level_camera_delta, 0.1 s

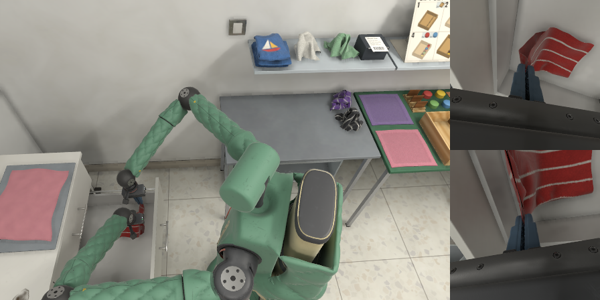R -402 1577 855, 17 98 -7, -98 16 -8, 3. L -392 1581 741, 13 93 34, -98 17 -8, 3. Base. Camera 2120, 2 79 61, 100 -3 0

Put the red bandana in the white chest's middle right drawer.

R509510501500500497502 L509509501501500497499 B500500500
